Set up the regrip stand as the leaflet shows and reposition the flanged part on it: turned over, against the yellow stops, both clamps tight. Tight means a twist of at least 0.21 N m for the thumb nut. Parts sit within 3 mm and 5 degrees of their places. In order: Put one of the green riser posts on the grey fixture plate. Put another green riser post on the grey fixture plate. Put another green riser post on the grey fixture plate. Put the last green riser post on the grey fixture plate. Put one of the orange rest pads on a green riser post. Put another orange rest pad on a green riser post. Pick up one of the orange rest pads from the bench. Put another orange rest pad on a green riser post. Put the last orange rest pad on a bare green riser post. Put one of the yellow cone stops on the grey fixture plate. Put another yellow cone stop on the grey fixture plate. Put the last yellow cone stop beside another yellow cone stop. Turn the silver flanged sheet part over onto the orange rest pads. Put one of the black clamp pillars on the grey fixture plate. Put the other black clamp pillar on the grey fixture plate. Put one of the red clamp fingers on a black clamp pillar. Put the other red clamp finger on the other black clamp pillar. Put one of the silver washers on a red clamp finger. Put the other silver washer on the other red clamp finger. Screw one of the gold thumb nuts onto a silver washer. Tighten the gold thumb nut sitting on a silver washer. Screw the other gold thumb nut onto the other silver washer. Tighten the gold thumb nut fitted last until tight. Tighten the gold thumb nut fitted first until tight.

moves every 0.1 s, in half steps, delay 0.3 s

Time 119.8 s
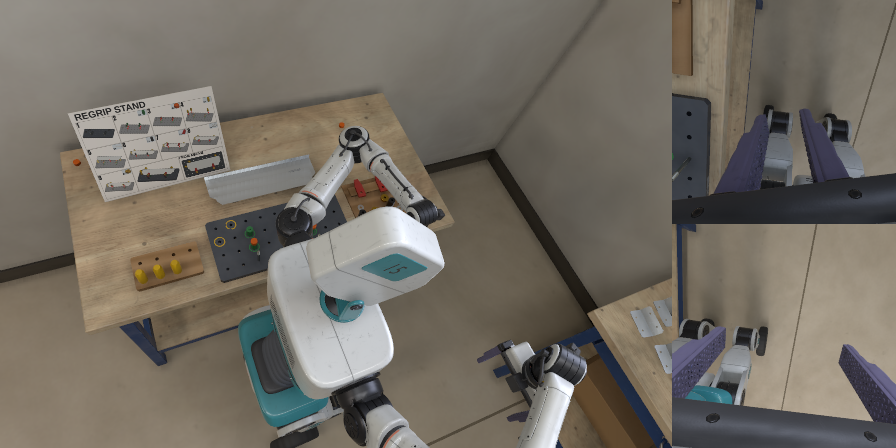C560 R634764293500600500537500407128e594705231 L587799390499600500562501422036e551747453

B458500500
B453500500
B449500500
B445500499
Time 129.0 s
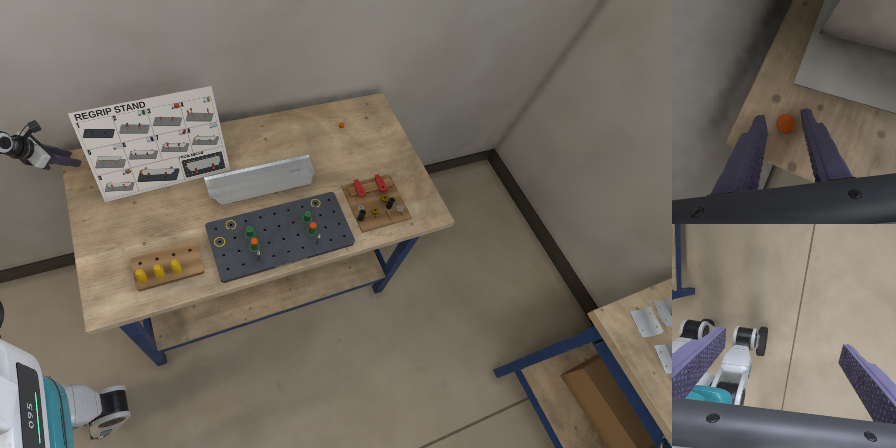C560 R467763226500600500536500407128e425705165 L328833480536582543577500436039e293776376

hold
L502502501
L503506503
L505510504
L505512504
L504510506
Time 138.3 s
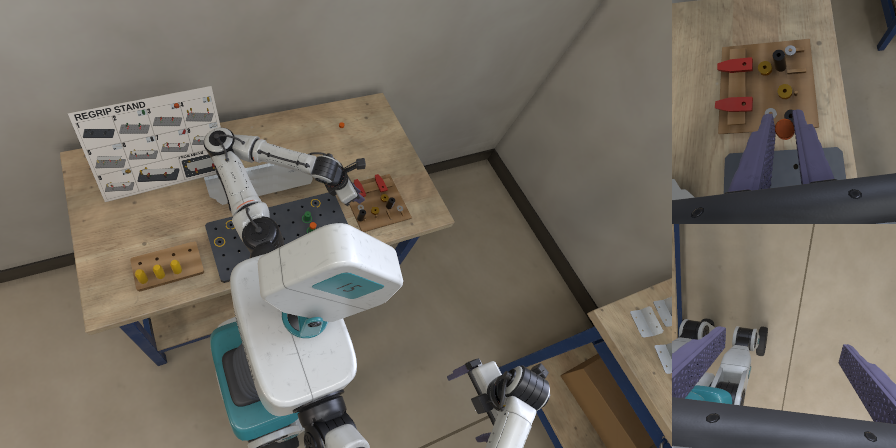C560 R617764283500600500535500407128e572705221 L566799444551582524543500410021e458757448

B523500500
B517500500
B510500500
B504500500
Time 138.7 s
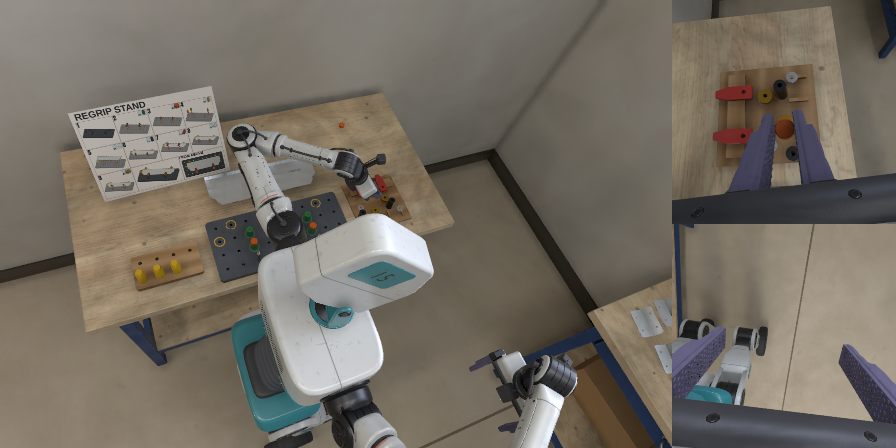C560 R630764288500600500535500406128e587705226 L580798449551582524543500410021e473757454

B501500503
B500500507
B500500512
B500500518
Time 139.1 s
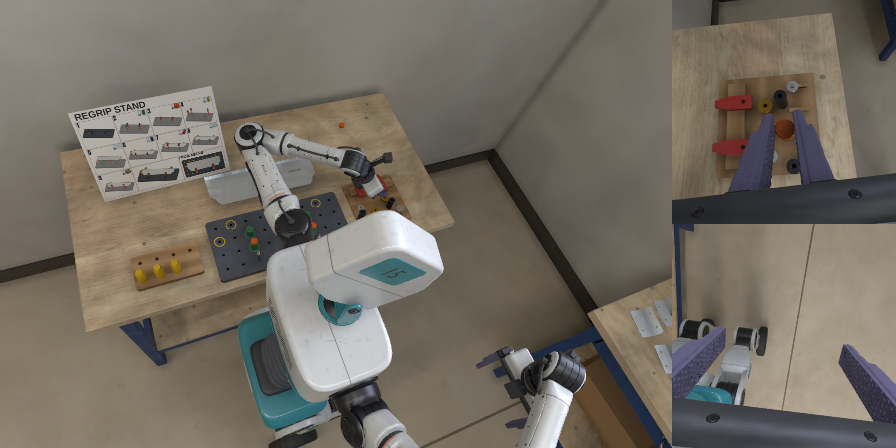C560 R634764290500600500535500406128e592705228 L583799450551582524543500410021e478757456

B500500523
B500500528
B501500532
R499500502 L498500499 B501500537
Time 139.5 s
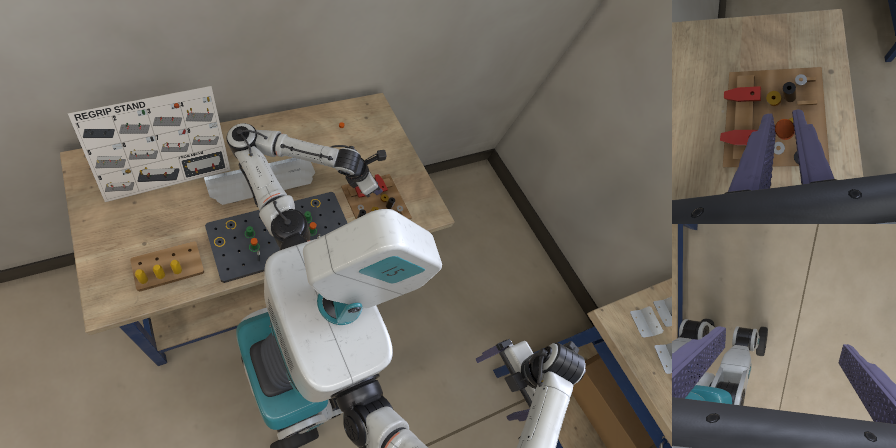C560 R635764295500600500539500408128e595705230 L577798453550582526547500412021e473757454

R501500503 B500500542
B499500547
L499500502 B500500551
L499500502 B500500554
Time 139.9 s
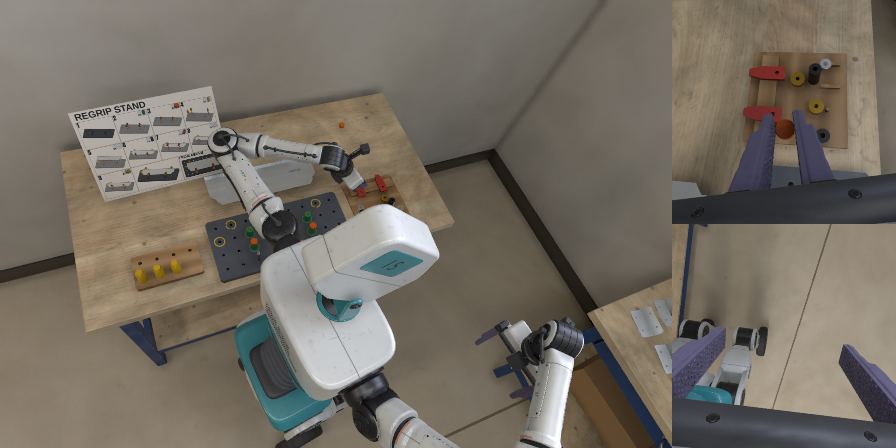C560 R638764307500600500549500413128e604705238 L564798458547582531555500417021e461757449

B500500558
B500500562
B500500566
B500500569
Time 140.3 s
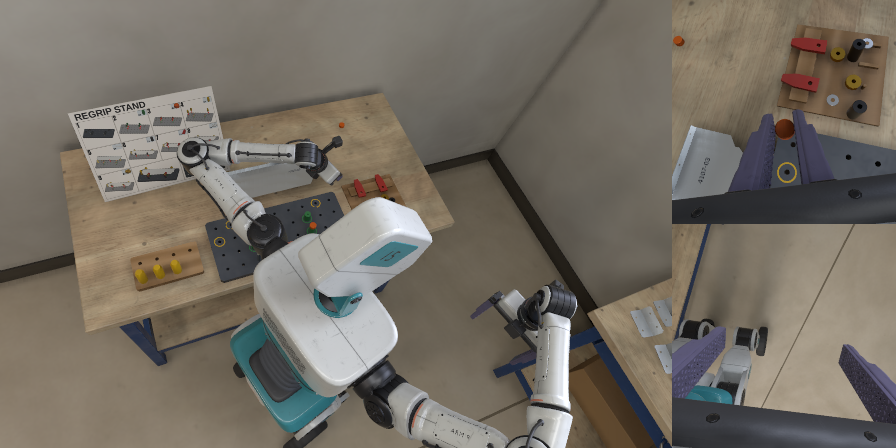C560 R639764326500600500562500422128e616704252 L542798463542582538568500427021e442757438

R499500502 B500500572
L498500499 B500500575
B500500577
B500500579
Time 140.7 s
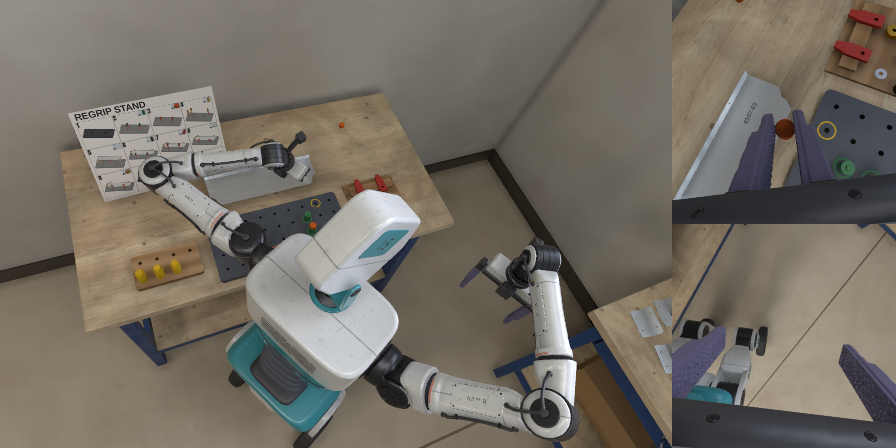C560 R636763350500600500577500436128e629704272 L513798465533582546581500442021e421757420

B500500581
B500500583
B500500584
B500500585
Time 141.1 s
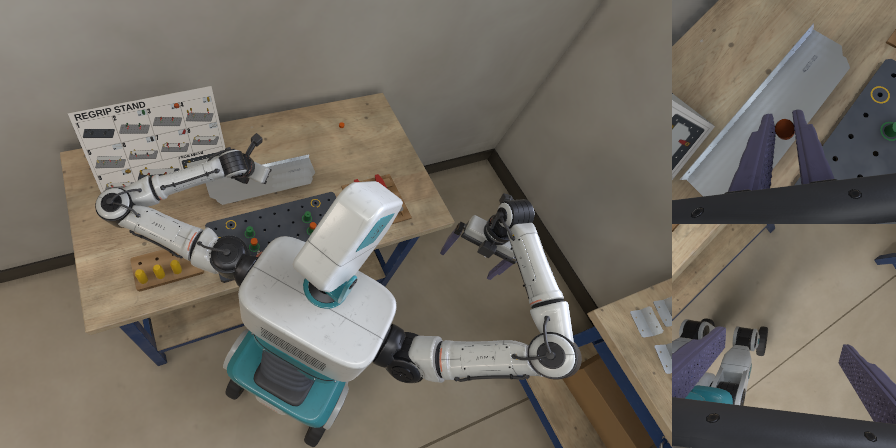C560 R627763376500600500590500456128e638704299 L480798459521582553593500463021e402757394

B500500586
B500500586
B500500586
B500500586
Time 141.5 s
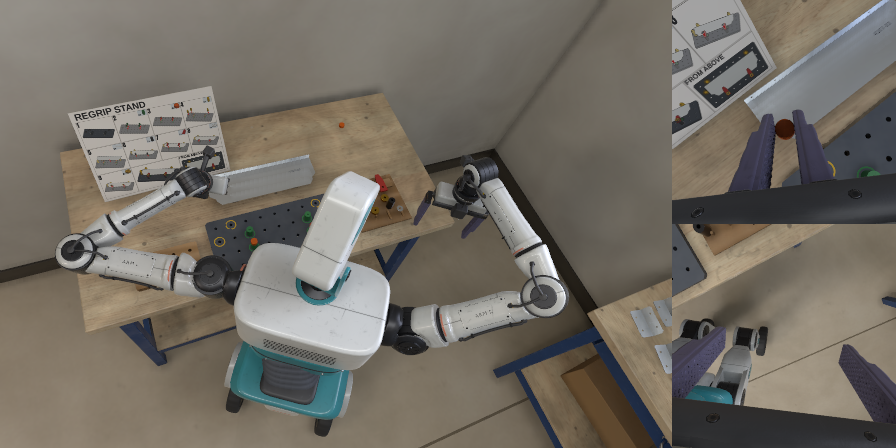C560 R613763399500600500597500477128e640704330 L451798446509582556599500485021e388757362

B500500585
B500500584
B500500583
B500500581
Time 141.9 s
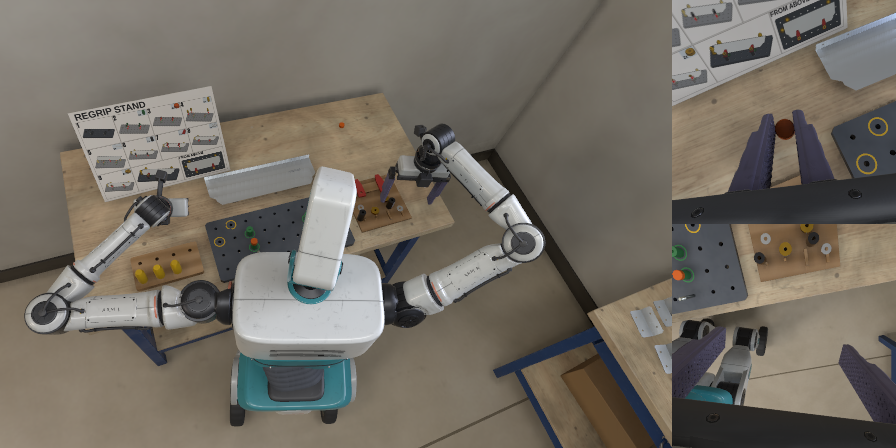C560 R590763420500600500600500503128e635704361 L422798424494582556599500511021e383757326

B500500579
B500500577
B500500575
B500500572
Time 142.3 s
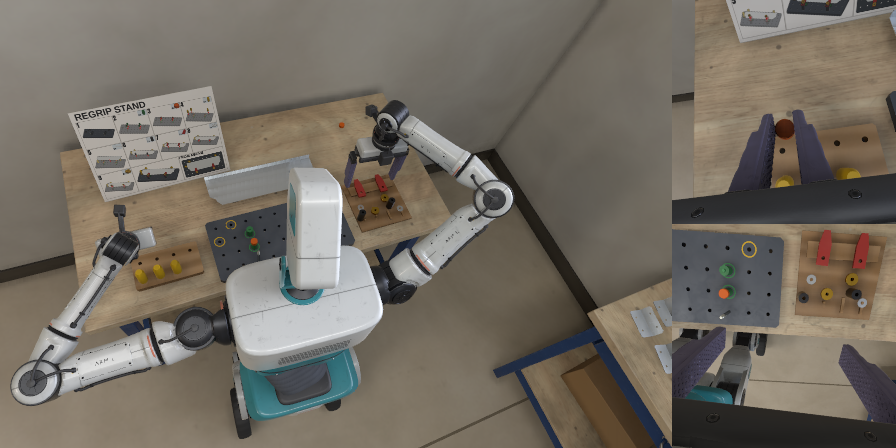C560 R561763436500600500595500531128e622704388 L398798392478582553592500538021e387757291

B500500569
B500500566
B500500563
B500500559
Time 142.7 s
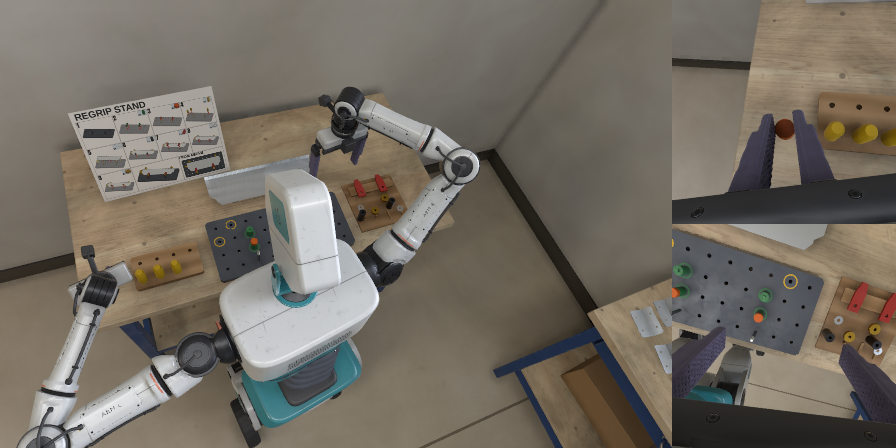C560 R538763442500600500587500549128e605704410 L387798366468582547583500556021e399757261

B500500555
R502500501 L499500502 B500500551
B500500547
B500500543
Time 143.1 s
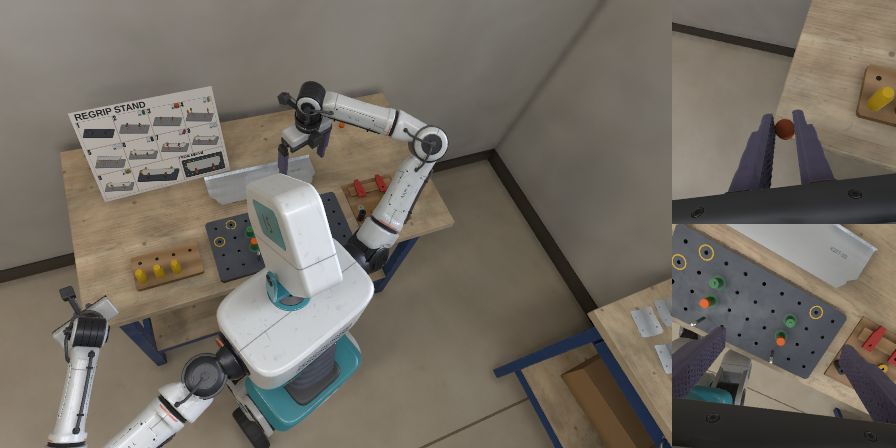C560 R515763443500600500576500565128e587704424 L382798340460582540570500571021e413757239

B500500538
L502500501 B500500533
B500500528
B500500523
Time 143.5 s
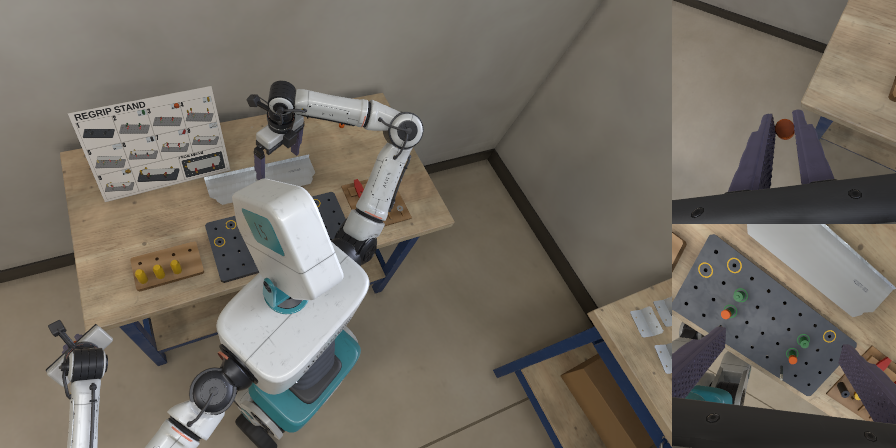C560 R496763440500600500564500577128e572704433 L381798317454582533558500581021e427757224

R502500501 B500500518
L499500502 B500500513
B500500508
hold
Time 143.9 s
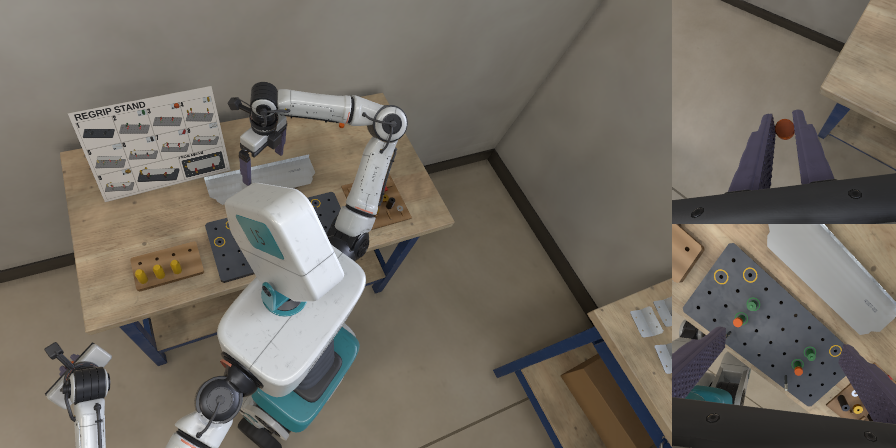C560 R487763438500600500558500582128e562704437 L382798306451582529551500586021e436757216

hold
hold
R499500502
R502498507502502501500
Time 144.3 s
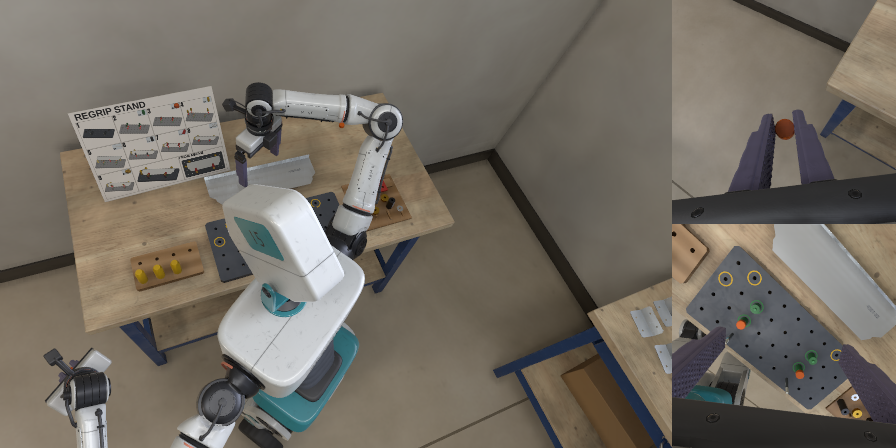C560 R485763437500600500556500583128e559705438 L383798304451582528550500587021e439757214

R502496518501506503500
R505494529503510505500e516502497
R509492541504512508500
R512486553507516511500e530502493
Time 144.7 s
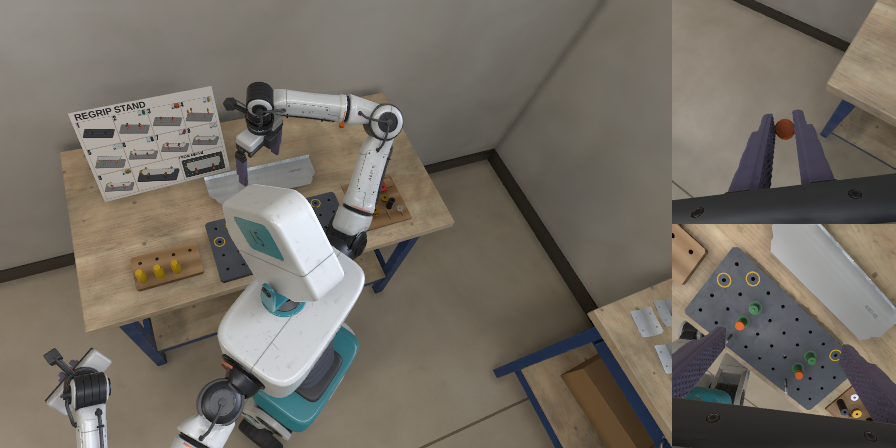C560 R485763438500600500557500582128e560705438 L383798304451582528550500587021e438757214

R517486563507520511500
R524484573509522511500e537506491
R531486582508526513500e542510489
R539484589509528516500e546514490
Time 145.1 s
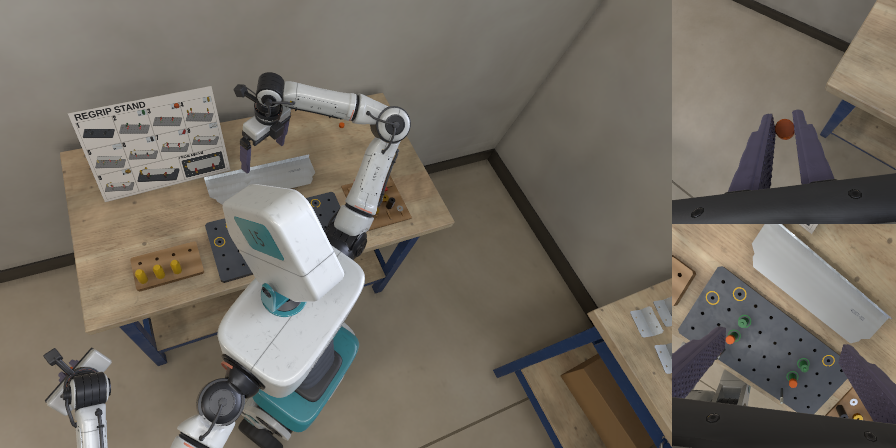C560 R487761448493600504566501575128e565706438 L383798304451582528550500587021e438757214

R548488596509530516500e547520491
R557492600509532516500e547524491
R567498603508534513500e549530493
R575506603508534513500e548534495
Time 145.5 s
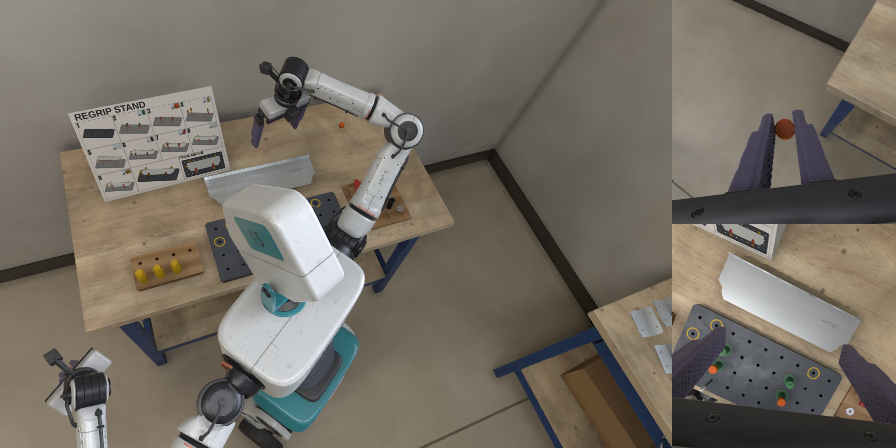C560 R494758464485598511577505563128e574708436 L383798304451582528550500587021e439757214

R584516602506534513500e546538494
R589526598506532513500
R589538593505532510500e539548496
R589550587504532508500
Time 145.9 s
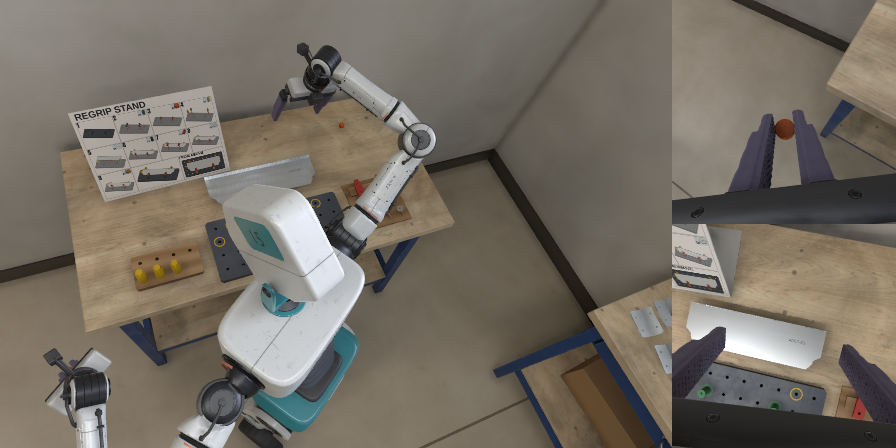C560 R510758489477595522591513540128e584715435 L383798304451582528550500587021e439757214

R587558580502530507500e529548501
R581568574501526504500e523554508
R572578567501524503500e516554510
R564582560501520498500e509554511
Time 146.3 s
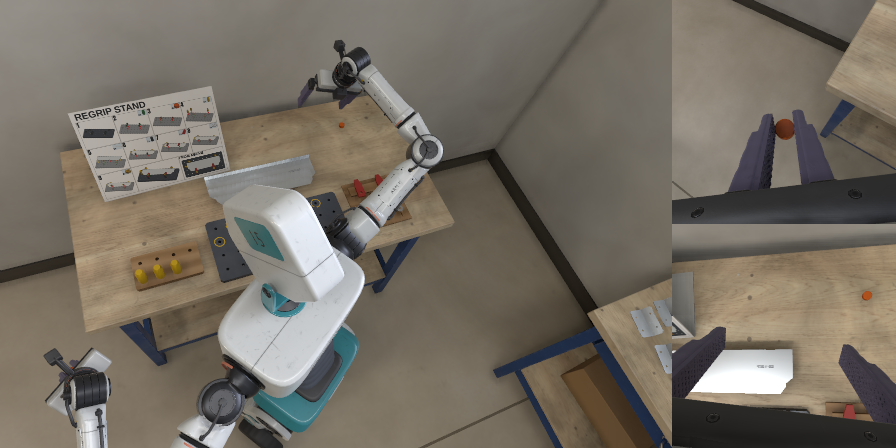C560 R530767508475592530596520518128e593726434 L383798304451582528550500587021e438757214

R556582553499518496500e502550513
R545582547499516496500e497546514
R537580542500512494500e493544515
R528572537503510492500e490540516
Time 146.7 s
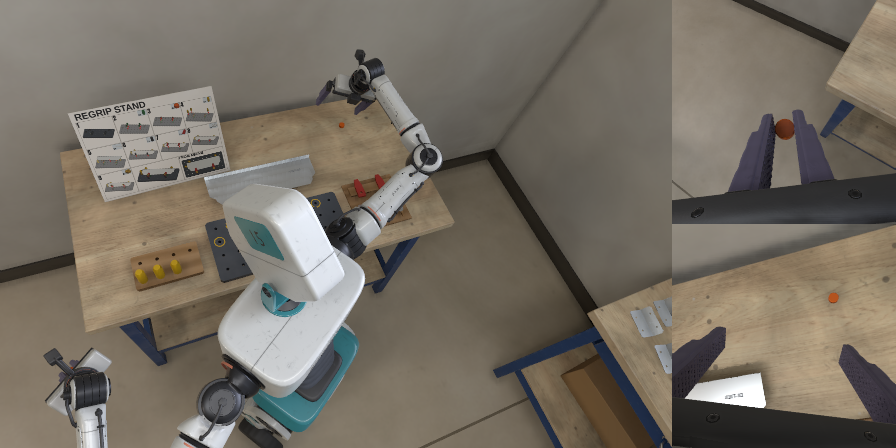C560 R545784522478592533597522503128e597738436 L383798304451582528550500587021e439757214

R523566533503508491500e486534516
R517558531504506489500
R513552530504504489500
R507542528504502489500
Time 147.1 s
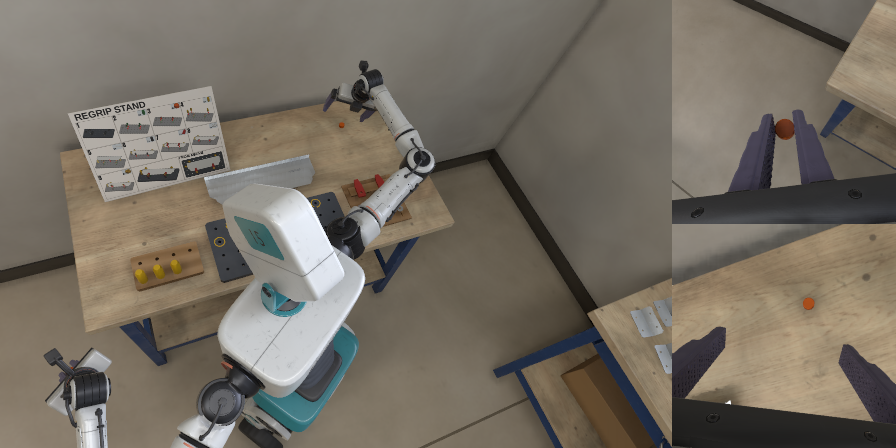C560 R552801531485592535598519494128e595748440 L383798304451582528550500587021e439757214

R508534526504500489500
R504526525504500489500e482516515
R503518522505500491500
R504514520505500491500
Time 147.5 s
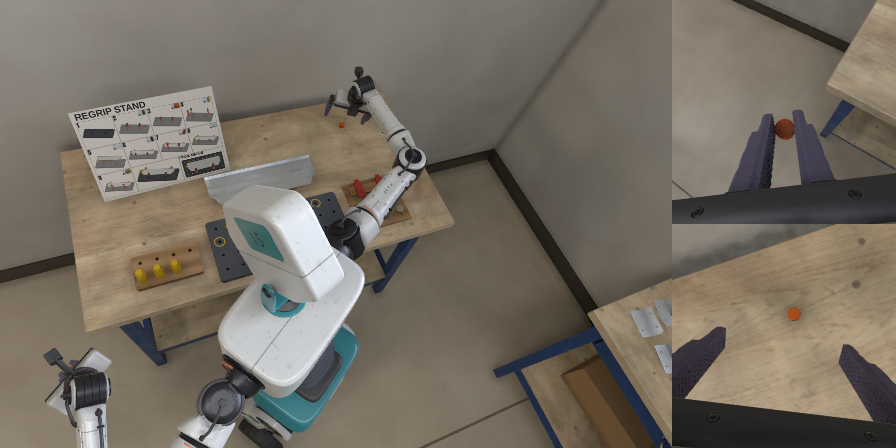C560 R555812537493593537599510492128e591751444 L383798304451582528550500587021e438758214

R505510516504500493500
R502506513504498495500
R501504511504498495500
R501502509
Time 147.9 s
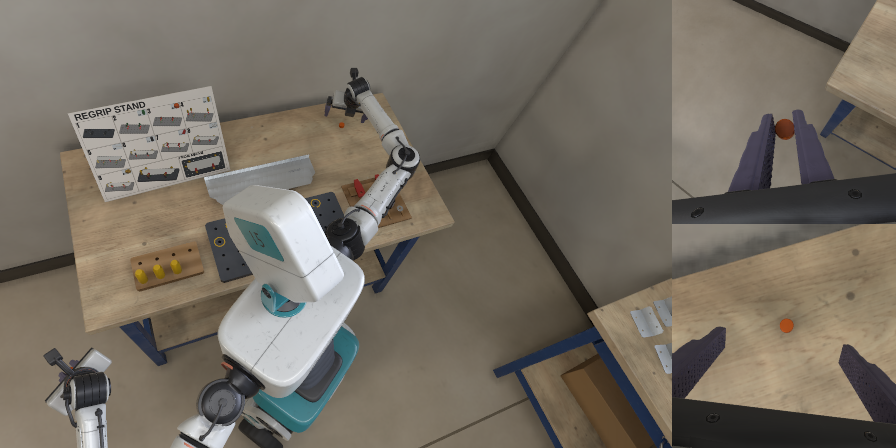C560 R556816542500592540600503493128e587754446 L383798304451582528550500587021e438758215

R501500504501500498500
hold
hold
hold
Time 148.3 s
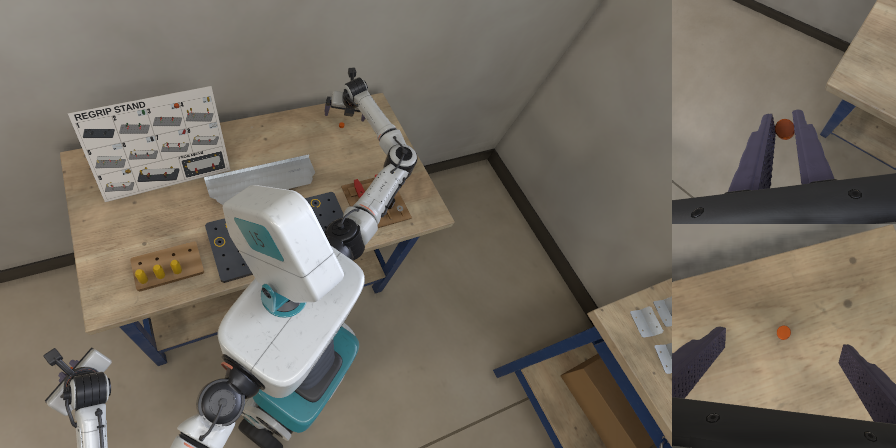C560 R556816544502591542600501493128e586755447 L383798304451582528550500587021e438758214

hold
R501510503500500500487
R502522507500500500462
R500532513
R501538515500500500460
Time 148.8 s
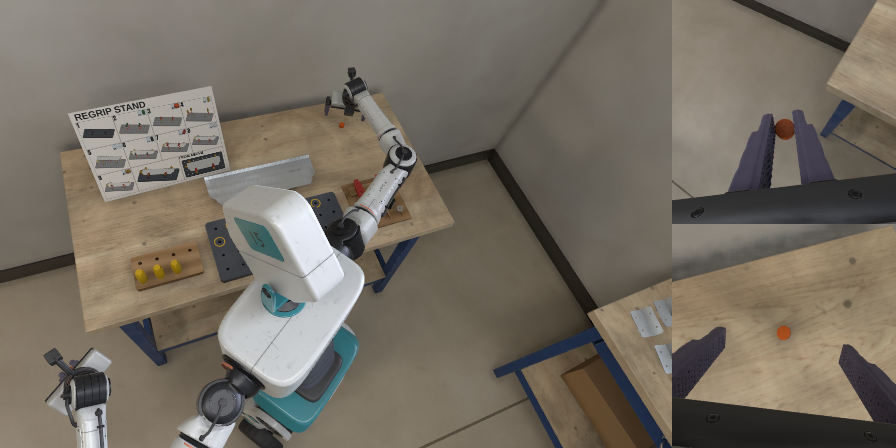C560 R556817544502591542600501494128e586755448 L383798304451582528550500587021e438758215

R502540518500502500466
R501540517502502501465
R501538515
R502532513501500498491
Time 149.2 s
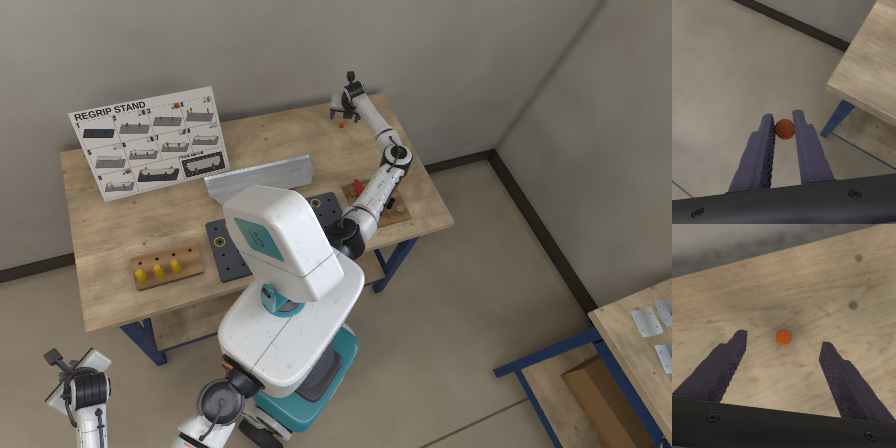C560 R557824547502591542600501493071e583757449 L383798304451582528550500587021e438758214

R501524511
R500516506
R501506504
hold
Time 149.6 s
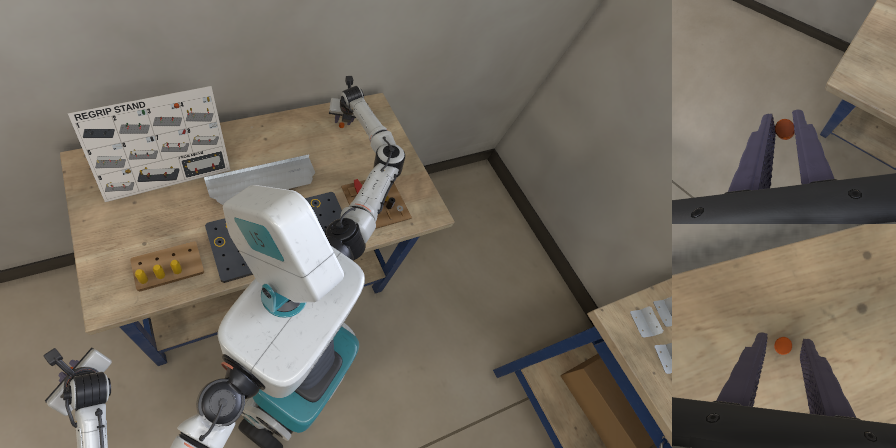C560 R557832550503591542600500493038e579760451 L383798304451582528550500587021e438758214

hold
R500500500
hold
R502502501
R501506503
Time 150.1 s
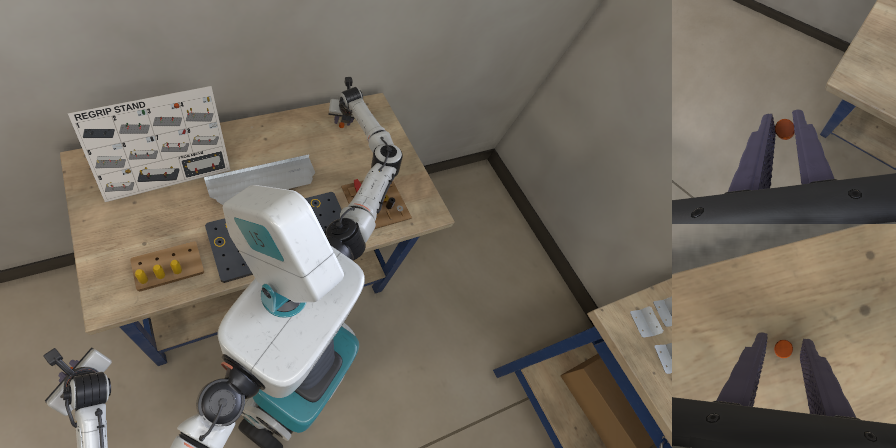C560 R557833551503591542600500493038e577761452 L383798304451582528550500587021e438758214

R501510504
R501512504
R503512505
R501512504
R501510504
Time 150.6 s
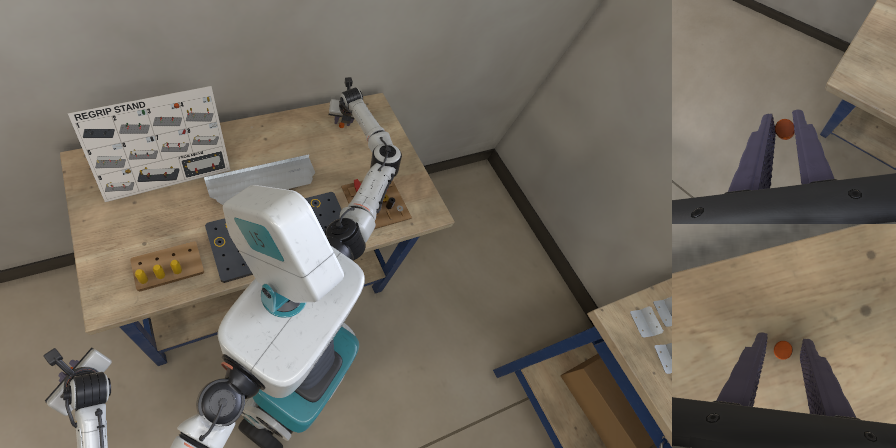C560 R557834551503591542600500493038e577762452 L383798304451582528550500587021e438758214

R499506502
hold
hold
hold
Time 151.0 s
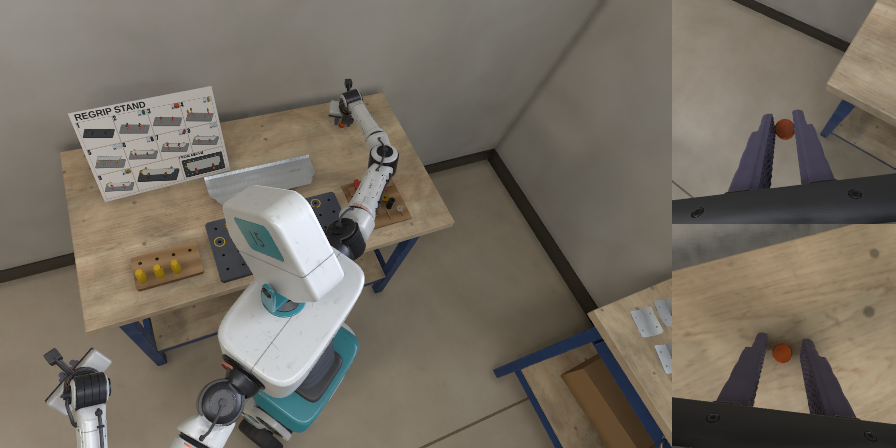C560 R557836552503591542600500493038e575763453 L383798304451582528550500587021e438758214

R500500500500500500462
hold
hold
hold
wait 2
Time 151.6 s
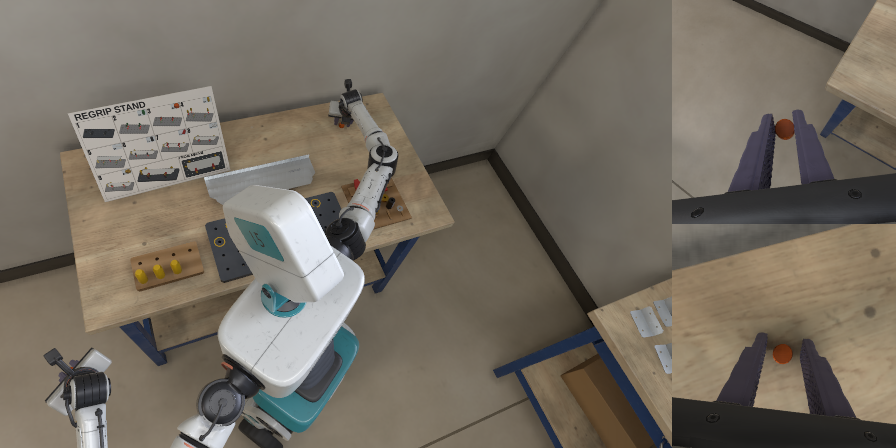C560 R557837552503591542600500493036e575763453 L383798304451582528550500587021e438758215

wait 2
R502480494
R500458487
R498438476
R493430464500498500500
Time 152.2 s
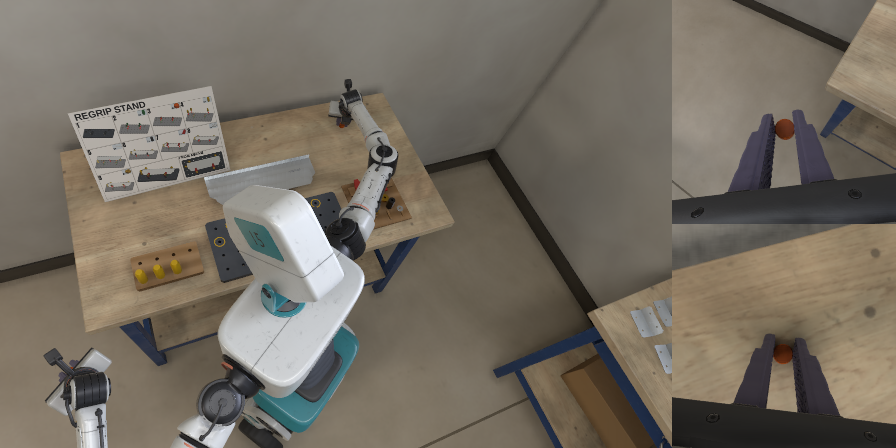C560 R557837552503591542600500493021e575763453 L383798304451582528550500587021e438758215

R484440448499488502500
R472454433497476501500
R464466425498470499500
R461472421498470499500
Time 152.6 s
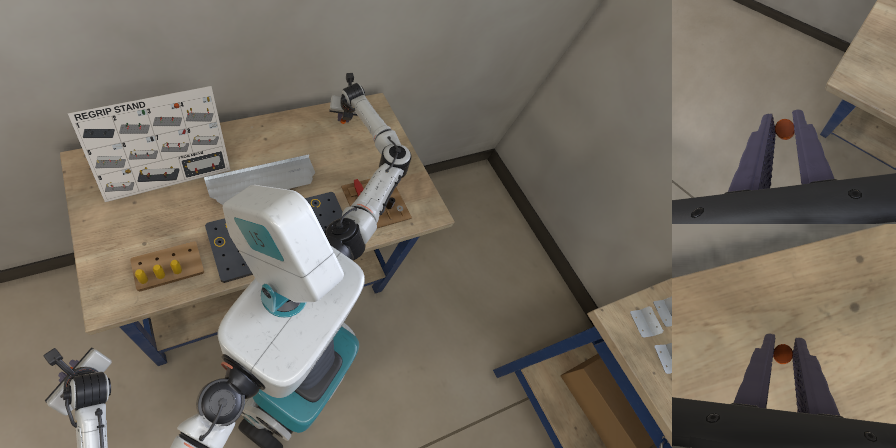C560 R556823546502590543600500494021e583758449 L383798304451582528550500587021e438758215

R460476419497470501500e543476462
R460476419497470501500
R460478417497470501500
R462478418497470501500
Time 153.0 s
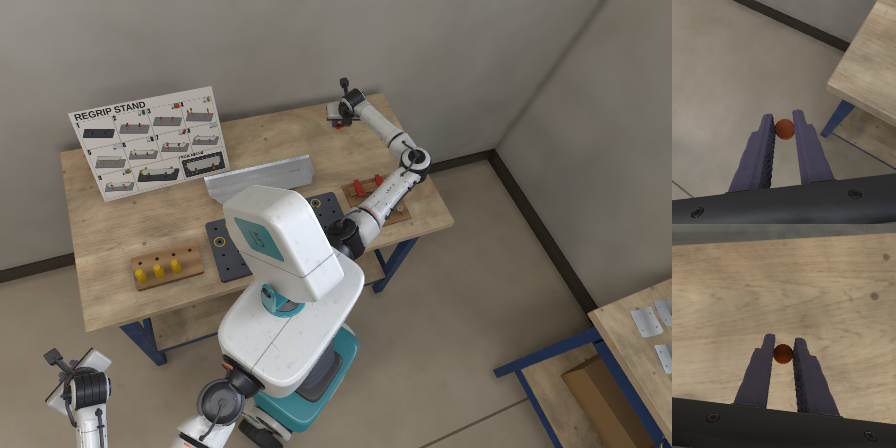C560 R548815530494590543599500515021e594749441 L383798304451582528550500587021e438758215

R460476419497470501500
R456476418498468499500e522492474
R451480420498468499500
R448486423497470501500
